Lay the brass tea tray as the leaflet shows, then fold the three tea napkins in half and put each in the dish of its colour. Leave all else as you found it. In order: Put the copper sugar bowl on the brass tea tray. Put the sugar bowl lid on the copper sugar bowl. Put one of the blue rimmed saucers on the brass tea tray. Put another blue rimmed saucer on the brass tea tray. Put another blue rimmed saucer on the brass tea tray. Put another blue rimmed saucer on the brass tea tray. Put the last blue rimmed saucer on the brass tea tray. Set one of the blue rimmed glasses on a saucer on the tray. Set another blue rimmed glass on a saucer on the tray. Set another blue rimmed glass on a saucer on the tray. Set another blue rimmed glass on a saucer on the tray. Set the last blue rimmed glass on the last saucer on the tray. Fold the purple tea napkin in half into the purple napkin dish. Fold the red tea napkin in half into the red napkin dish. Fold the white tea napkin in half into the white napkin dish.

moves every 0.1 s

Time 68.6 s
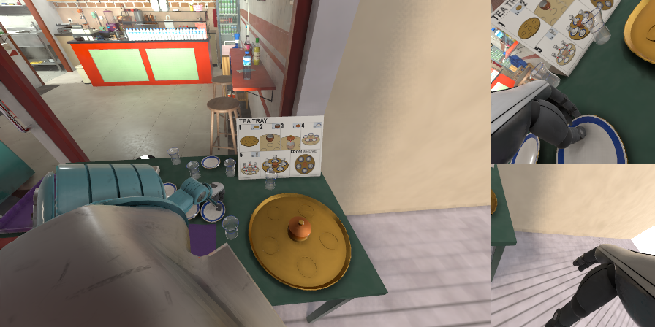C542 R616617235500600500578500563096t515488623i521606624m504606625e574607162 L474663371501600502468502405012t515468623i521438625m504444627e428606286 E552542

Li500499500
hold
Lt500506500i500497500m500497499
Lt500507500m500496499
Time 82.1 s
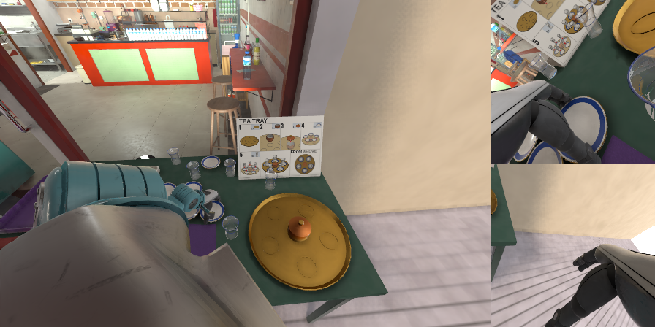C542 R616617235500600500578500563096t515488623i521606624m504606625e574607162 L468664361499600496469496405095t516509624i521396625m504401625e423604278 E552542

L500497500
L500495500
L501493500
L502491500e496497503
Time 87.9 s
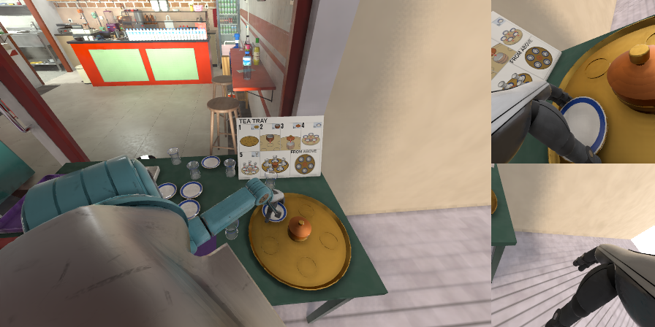C542 R616617235500600500578500563096t515488623i521606624m504606625e574607162 L533665362504600493438496422096t516511623i521394624m504400625e459614303 E552542

Lt500508496i500492495m500486497
Li500493496m500483495
Li500496498m500484495
Lt501502499m500495498
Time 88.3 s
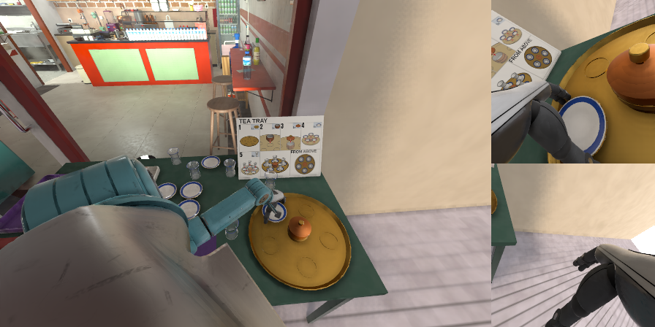C542 R616617235500600500578500563096t515488623i521606624m504606625e574607162 L533665362503600492438496422096t516518620i521387620m504384621e459614302 E552542

Lt500501500m500502501
hold
Lm500503501
hold
Lm500501500
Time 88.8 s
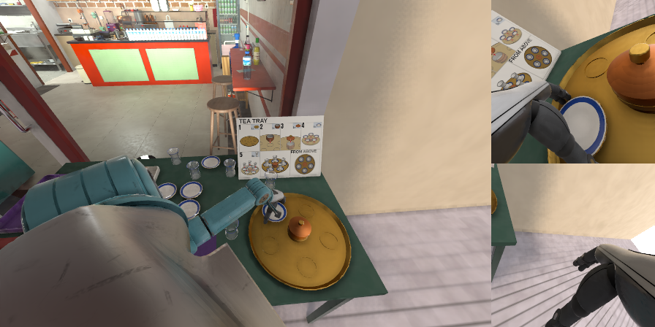C542 R616617235500600500578500563096t515488623i521606624m504606625e574607162 L533665362503600492438496422096t516519620i521388620m504386621e459614303 E552542

L500499500
L500494500501500500500
L500487500
L500480499502500501500
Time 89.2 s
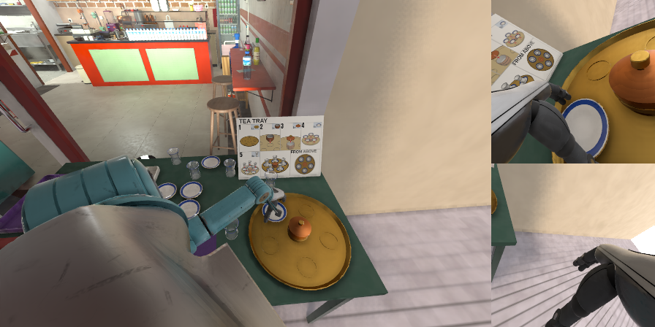C542 R616617235500600500578500563096t515488623i521606624m504606625e574607162 L533662362503600493438497422096t516519620i521388620m504387621e458614303 E552542

L500475500503500502500
L495470500504500502500
L486469501504500502500i500499500
L472477502503501501500
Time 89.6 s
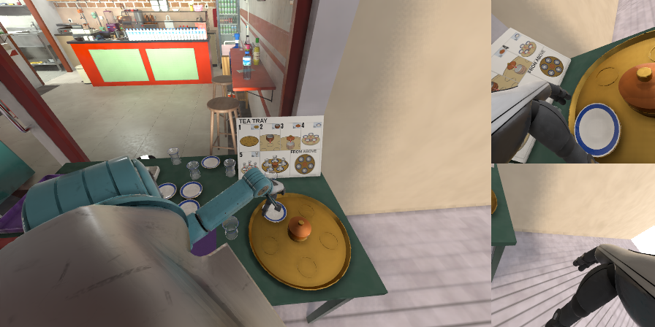C542 R616617235500600500578500563096t515488623i521606624m504606625e574607162 L529650362500600499438499422096t516519620i521387620m504387621e455614303 E552542

L461487504
L455494506500501501500
L453498507500501501500t499501499m500499500
L453499506500502500500
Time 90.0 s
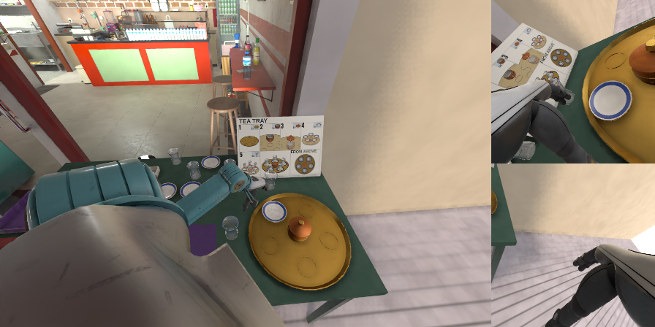C542 R616617235500600500578500563096t515488623i521606624m504606625e574607162 L510647364500600500437500423096t515519619i521387620m504386621e440610302 E552542

L453500505
L453500506500501500500
L453501506500501500500i500499499m500500499
L453501505
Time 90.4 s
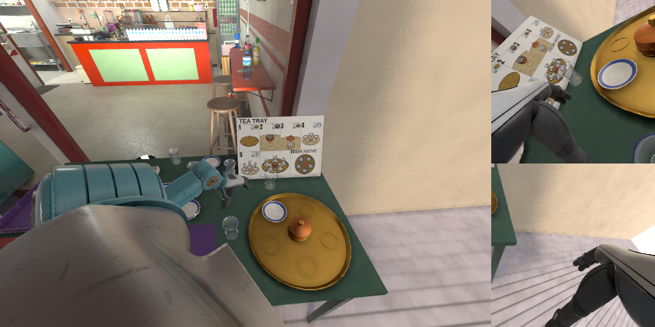C542 R616617235500600500578500563096t515488623i521606624m504606625e574607162 L491647366501600500435500424096t515520619i521387620m504386621e425603298 E552542

L453501504500501501500
L453501502500501501500
L453501500500501500500
L454502498500501500500
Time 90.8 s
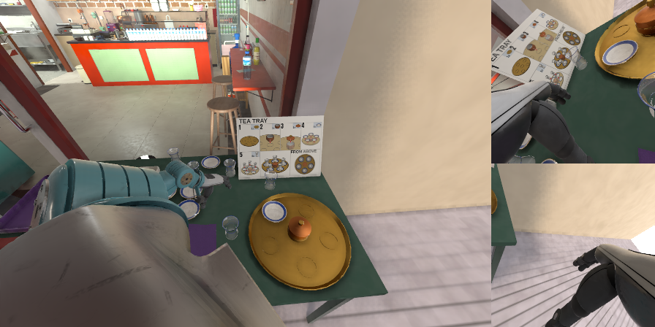C542 R616617235500600500578500563096t515488623i521606624m504606625e574607162 L471647366500600500434500425096t515520619i521386619m504386621e413594292 E552542

L454503497500502500500e480480484
L454504496
L455503495
L459503496500501501500
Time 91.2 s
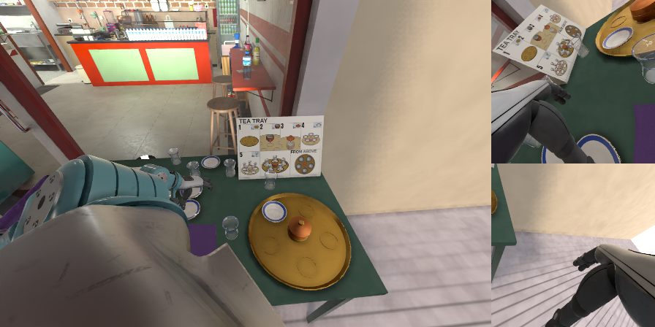C542 R616617235500600500578500563096t515488623i521606624m504606625e574607162 L452649364500600500433500426096t515520619i521386619m504386621e406585286 E552542

L464505496e495493488
L471508497e502505488
L479511497e504508491
L488512498e503505497
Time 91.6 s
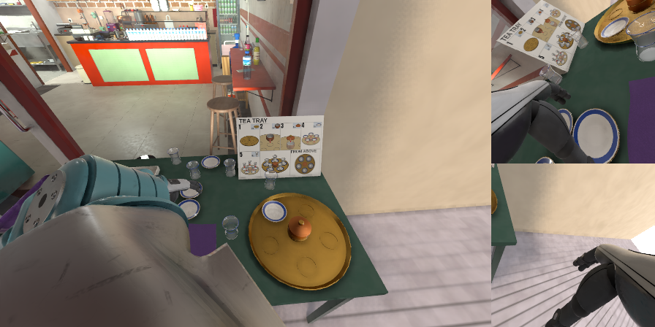C542 R616617235500600500578500563096t515488623i521606624m504606625e574607162 L442652363500600500432500427096t515520619i521386619m504386621e405584281 E552542

L496510500e503504500
L499507500
L500503500500501500500
hold
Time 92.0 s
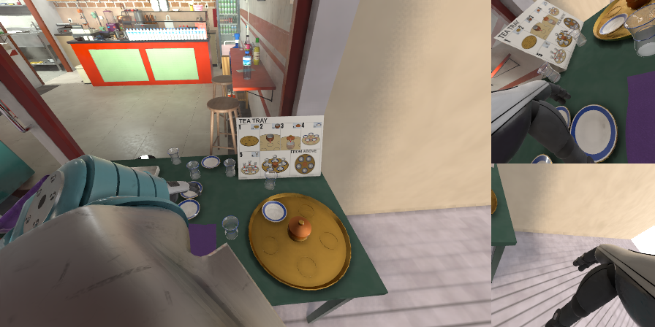C542 R616617235500600500578500563096t515488623i521606624m504606625e574607162 L441654363500600500431500427096t515520619i521386619m504386621e406586281 E552542

hold
L500504500
L500508500
L501512501
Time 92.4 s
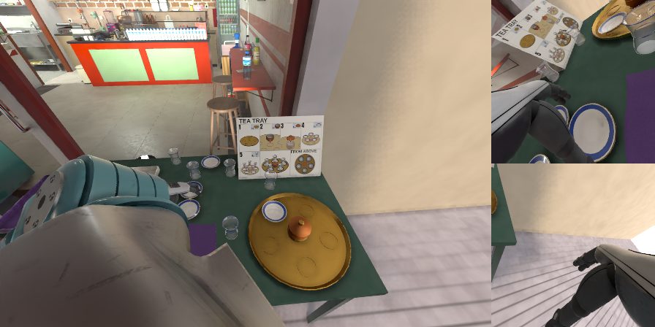C542 R616617235500600500578500563096t515488623i521606624m504606625e574607162 L441656363500600500431500427096t515520619i521386619m504386621e406586282 E552542

L501514501
L501515501
L500515500
L500513500
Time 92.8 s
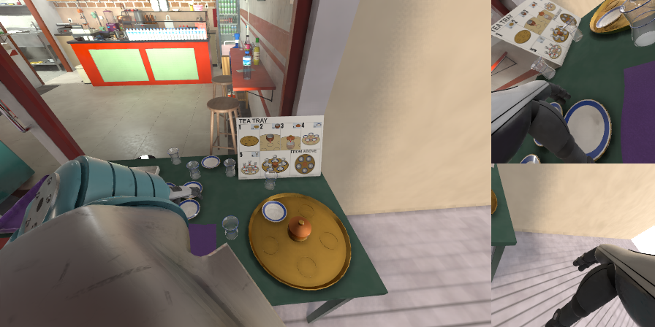C542 R616617235500600500578500563096t515488623i521606624m504606625e574607162 L441663363500600500431500427096t515520619i521386619m504386621e408589283 E552542

L500512500
L500509500
L499507500
L499504500
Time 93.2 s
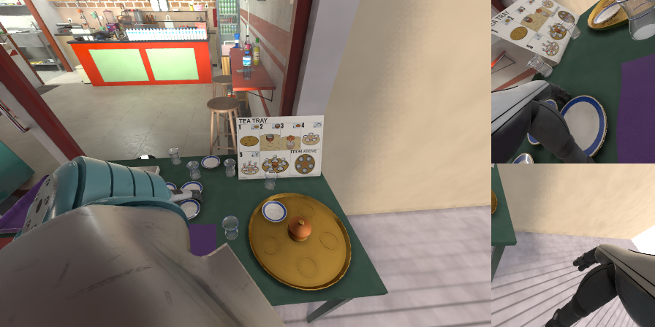C542 R616617235500600500578500563096t515488623i521606624m504606625e574607162 L441666363500600500431500427096t515520619i521386619m504386621e409591283 E552542

hold
hold
Lt500497502i500503502m500502502
Lt500495503i500505503m500504503
Li500505503m500504503
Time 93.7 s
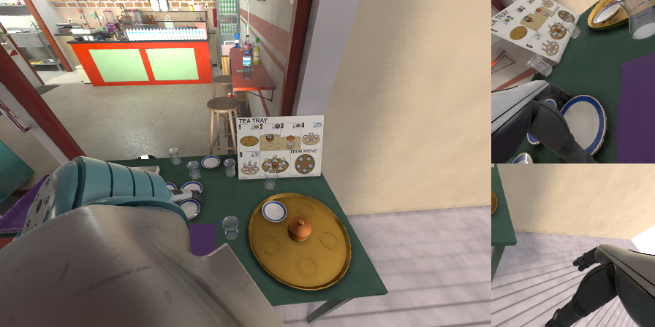C542 R616617235500600500578500563096t515488623i521606624m504606625e574607162 L441666364500600500431500427096t515517621i521389621m504388623e410591283 E552542

Lt501495503i500506503m500505503
Lt501496502i500506503m500506502
Lt500494502m500506501
Lt500494502i500504502m500505501
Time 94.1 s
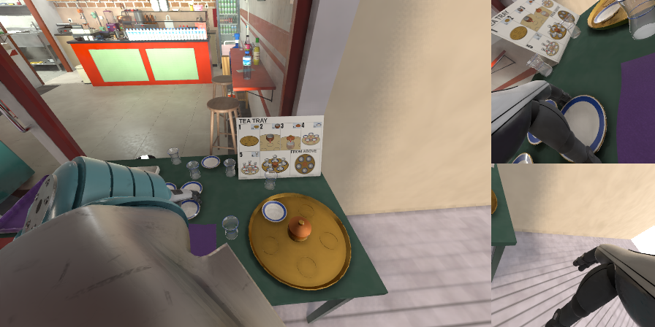C542 R616617235500600500578500563096t515488623i521606624m504606625e574607162 L441666364500600500431500427096t515512623i521393624m504395625e410591283 E552542

Lt500499500i500500499m500505500
Lt500501500i500499500m500506501
Lm500505500
Lm500505500
Lm500505500
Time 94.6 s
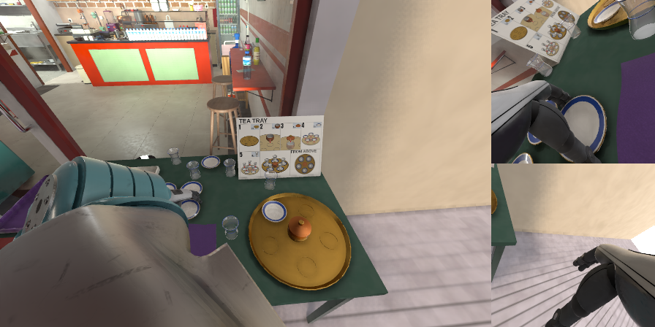C542 R616617235500600500578500563096t515488623i521606624m504606625e574607162 L441666364500600500431500427096t515514623i521392623m504402625e410591283 E552542

Lm500505500
Lm500501500
Lt500495502i500503501m500501500
Lt500493502i500504501m500501500
Lm500502500
Lt500493502i500504501m500503500
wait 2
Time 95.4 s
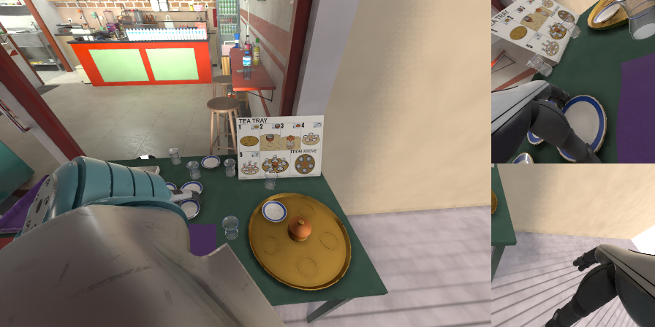C542 R616617235500600500578500563096t515488623i521606624m504606625e574607162 L441666364500600500431500427096t515512623i521394624m504403625e409591283 E552542

L500500500
L500499500
hold
L500498500
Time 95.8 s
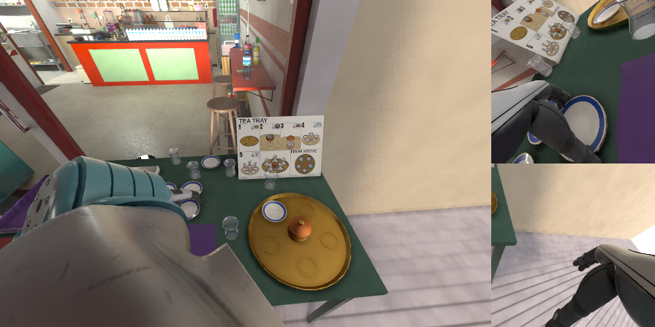C542 R616617234500600500578500563096t515488623i521606624m504606625e574607162 L441666363500600500431500427096t515511623i521394624m504403625e409591283 E552542

hold
L500498500
L500498500
L500497500
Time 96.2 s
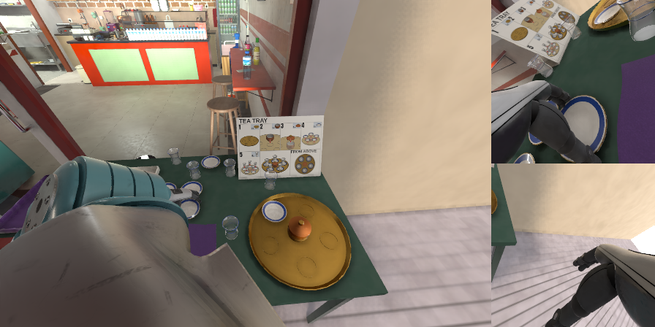C542 R616617235500600500578500563096t515488623i521606624m504606625e574607162 L441665363500600500431500427096t515511623i521394624m504403625e409590283 E552542

L501497500
L501496500
L500496500
L500496500
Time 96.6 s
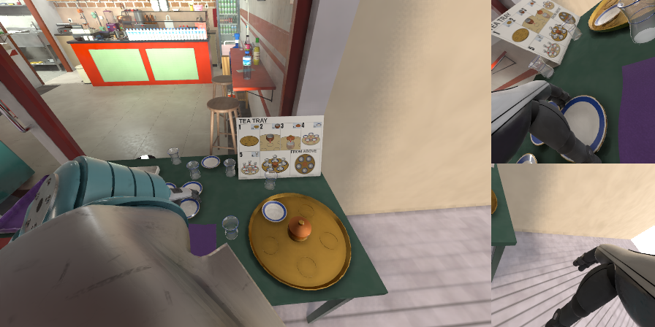C542 R616617235500600500578500563096t515488623i521606624m504606625e574607162 L441664363500600500431500427096t515511623i521394624m504403625e409590283 E552542

hold
L500499500
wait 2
L500497500
L500494500
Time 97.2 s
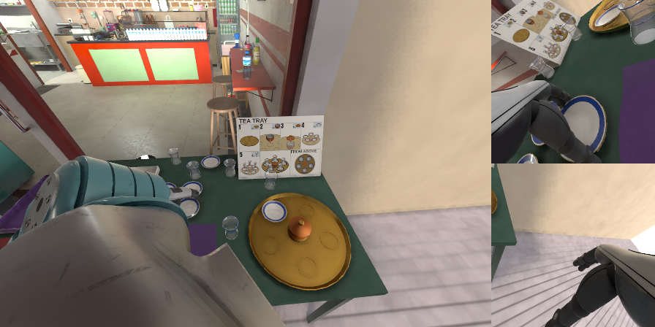C542 R616617234500600500578500563096t515488623i521606624m504606625e574607162 L441663363500600500431500427096t515511623i521394624m504403625e408589283 E552542

L500491500
L502490500
L506491501
L510492502t499496501
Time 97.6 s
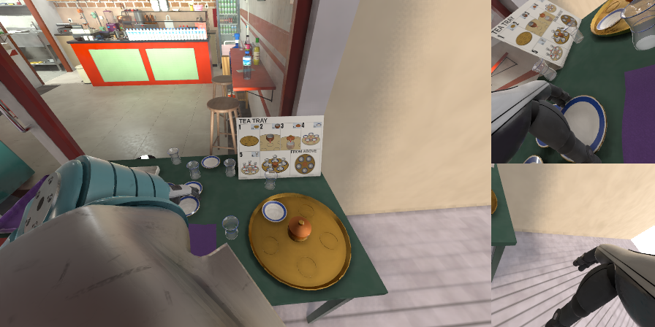C542 R616617235500600500578500563096t515488623i521606624m504606625e574607162 L442659363500600500431500427096t515511623i521394624m504403625e407588282 E552542

L514494502499501500500
L518496503499502500500
L520497503500503500500
L522498503
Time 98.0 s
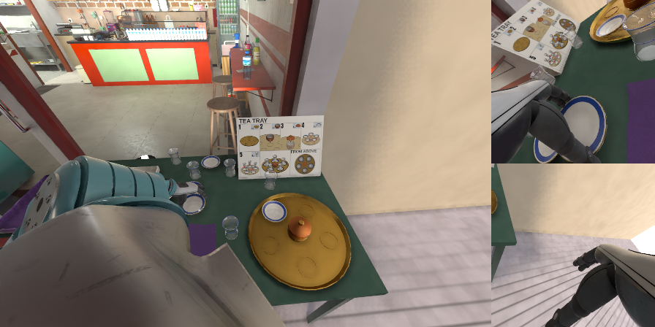C542 R616617234500600500578500563096t515488623i521606624m504606625e574607162 L449657365500600499430499429096t515511623i521395624m504403625e408589285 E552542

L524499504500502499500
L526500504499503499500
L528500505499503500500
L529500504499503500500
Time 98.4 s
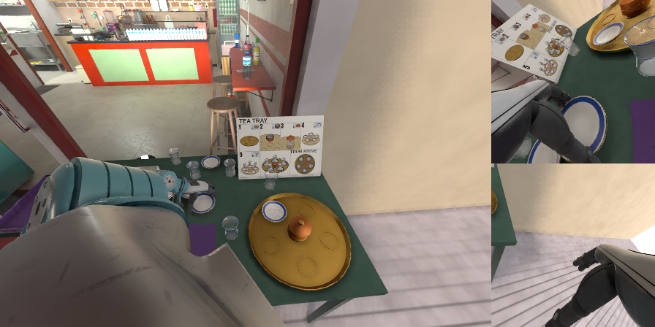C542 R616617235500600500578500563096t515488623i521606624m504606625e574607162 L460657366500600499427499432096t515512623i521395624m504403625e411591290 E552542

L530499504500503499500t501495502m500503501
L530499504500503499500
L530499505500503500500
L530500505499503500500
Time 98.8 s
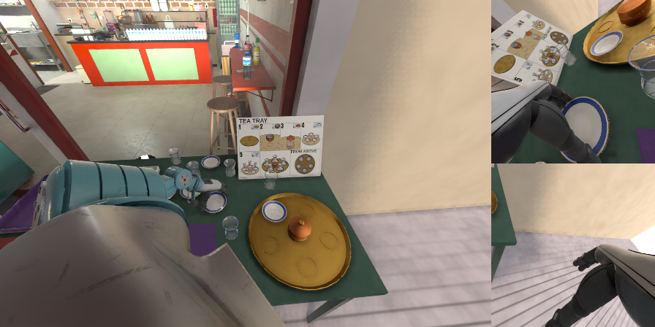C542 R616617235500600500578500563096t515488623i521606624m504606625e574607162 L472657368501600498424499435093t515509624i521397625m504405626e415595296 E552542

L531500505499503500500t500494502i500504502m500504500
L531500504499503500500
L531500504500504499500t499498499i500506500m500503499
L530500504500504499500t499500499i500504500m500504500
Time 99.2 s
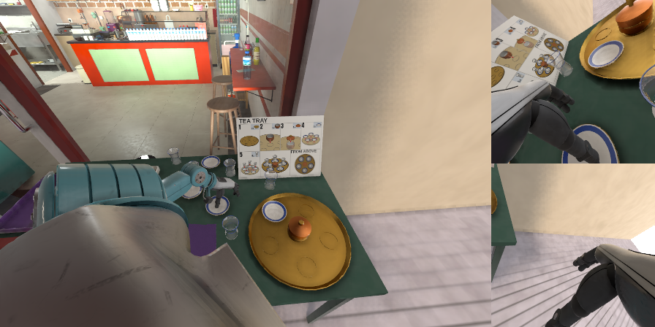C542 R616617235500600500578500563096t515488623i521606624m504606625e574607162 L485657370501600497421499438083t515503625i521401626m504409626e421598302 E552542

L530500503500505500500t500500499i500502499m500505500
L530500503500506500500t500497500i500503500m500505500
L531500503500506500500t500496500i500504500m500505500e520507514
L531500502500507500500t500496500i500504500m500505500e521507513
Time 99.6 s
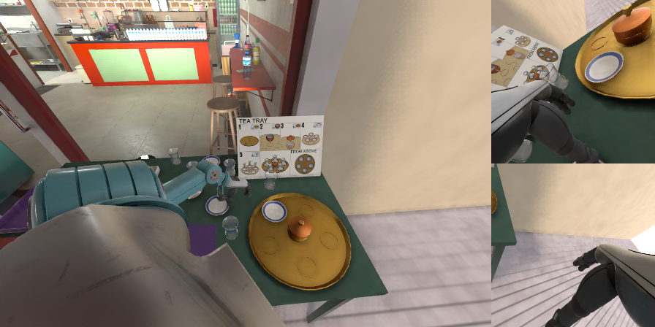C542 R616617235500600500578500563096t515488623i521606624m504606625e574607162 L497657372500600497417498445076t515501625i521406626m504414625e429601309 E552542

L531499501500507500500t500497500i500504500m500505500
L530499501500508499500t500496500i500504500m500505500
L531500501500508499500i500504500m500505500
L531500501500508500500t500497500i500504500m500505500
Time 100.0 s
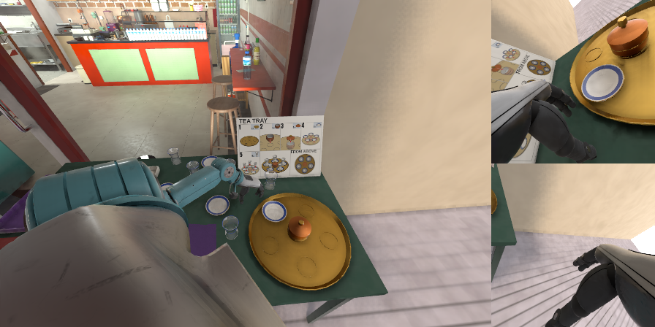C542 R616617235500600500578500563096t515488623i521606624m504606625e574607162 L510657373500600497411499454066t515497625i521411626m504420626e437603315 E552542

L531500501500508500500t500496500i500504500m500505500
L530499500500508500500i500504500m500505500
L530500500500509500500t500496500i500504500m500505500
L531500500500509499500t500496500i500504500m500505500
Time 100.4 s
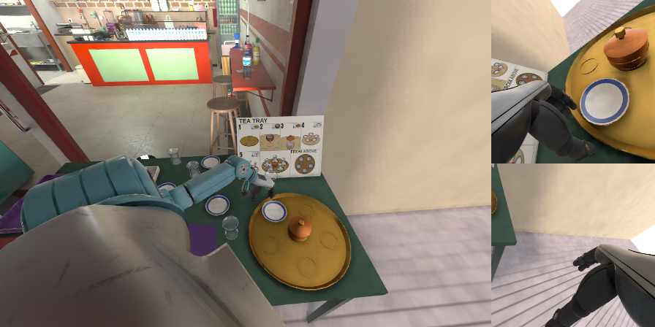C542 R616617235500600500578500563096t515488623i521606624m504606625e574607162 L523657373499600497406498466057t515493625i521415626m504427626e447603321 E552542

L531500501500508499500t500496500i500504500m500505500
L530500501500508500500t500496500i500505500m500505500
L531499500500508500500t500496500i500505500m500506500
L531499499500508500500t500495500i500505500m500506500
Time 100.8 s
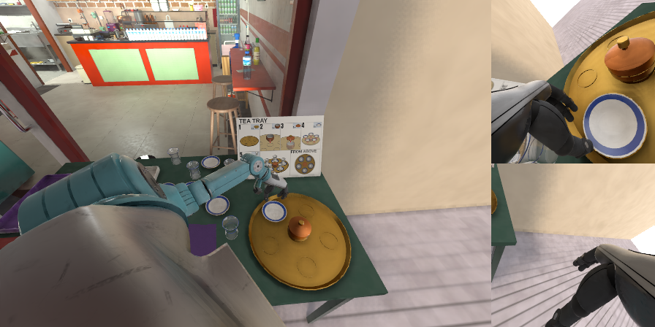C542 R616617235500600500578500563096t515488623i521606624m504606625e574607162 L536657374499600496403498477047t515489625i521421626m504433626e459603326 E552542

L531500499500508500500t500495500i500505500m500506500
L531500498500508500500t500495500i500506500m500506500
L530499497500508500500t500495500i500506500m500506500
L529499496500508500500t500494500i500506500m500506500
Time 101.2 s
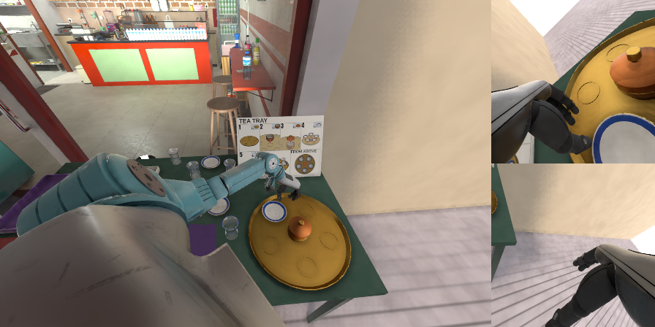C542 R616617235500600500578500563096t515488623i521606624m504606625e574607162 L548657373498600496401498489034t515483625i521428626m504440626e471601329 E552542

L527500496500507499500t500494500i500506500m500506500
L526501495500507499500t500494500i500506500m500506500
L524501494500506500500t500494500i500506500m500506500
L521500493501505500500t500494500i500506500
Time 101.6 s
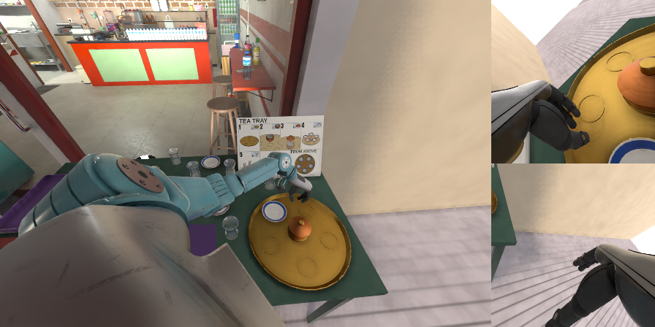C542 R616617235500600500578500563096t515488623i521606624m504606625e574607162 L559657371499600496400499499020t515476625i521435626m504447626e482598330 E552542

L518500492501504500500t500493500i500506500
L515500490500504500500t500493500i500506500
L512501491500503500500t500493500i500507500
L510504491500502500500t500493500i500507500
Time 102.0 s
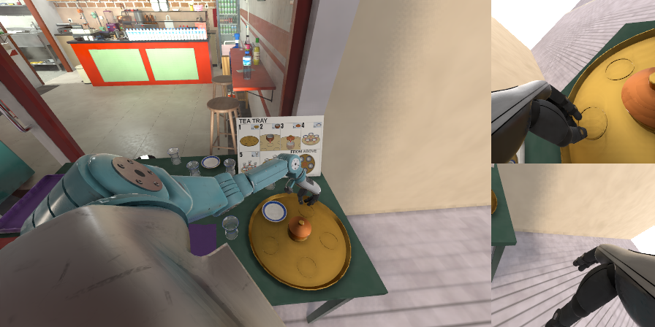C542 R616617235500600500578500563096t515488623i521606624m504606625e574607162 L566658367498600497400498504008t515468625i521442626m504450626e488597329 E552542

L506506494t500493500i500507500
L503508497500501500500t500493499i500506499
L501508499t500494499
L501506500t500498499i500503499m500500499
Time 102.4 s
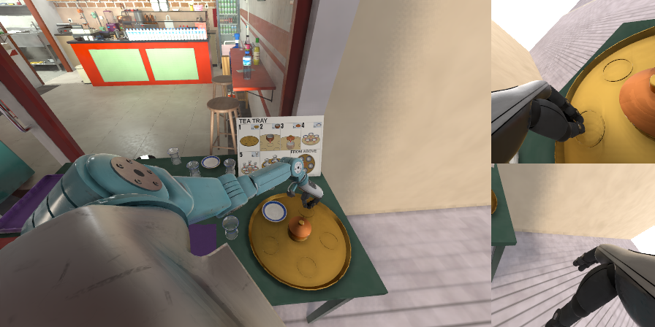C542 R616617235500600500578500563096t515488623i521606624m504606625e574607162 L568661366498600497400498506000t516461624i521449626m504450626e490597328 E552542

Lt500495499i500504499m500502499
L500501500
hold
Lt500495498
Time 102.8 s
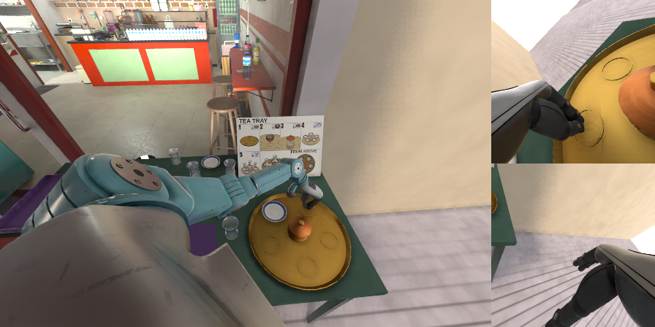C542 R616617235500600500578500563096t515488623i521606624m504606625e574607162 L568661366498600497400498506000t515460624i521450626m504451625e491597328 E552542

hold
hold
L499494500
L499487501501499499500t500497499i499501499m500499500
L500480501t500504500i500493500m500492500
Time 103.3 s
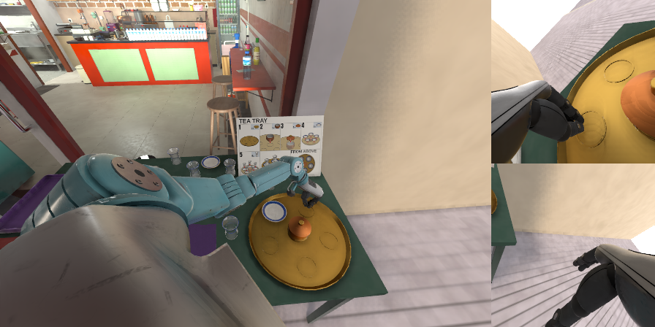C542 R616617235500600500578500563096t515488623i521606624m504606625e574607162 L567658366499600498400499505000t515460624i521449626m504450625e489597329 E552542

L499475500501498500500t500501500i500493501m500495500
L494470500501496500500t500507500i500491500m500490500
L486469501501492499500t500503501i500497500m500496501
L474475503501488499500t500508500i500494499m500492500
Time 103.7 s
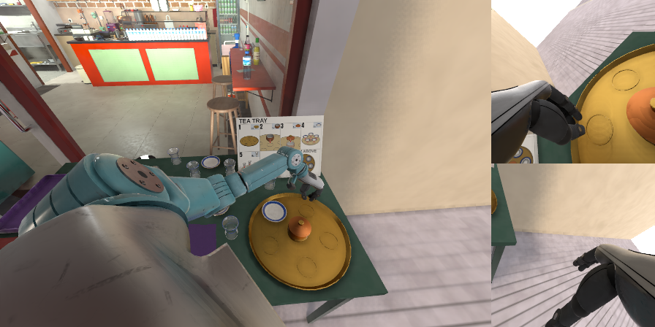C542 R616617235500600500578500563096t515488623i521606624m504606625e574607162 L564646366500600500400500497008t515465624i521442626m504441625e482599330 E552542

L465483504501485500500t500503500i500498499m500498500
L460491504500483500500t500507500i500493500m500493500
L459495505499483500500t500502500i500498500m500498500e462509489
L459497505499483500500t500507500i500493500m500493500
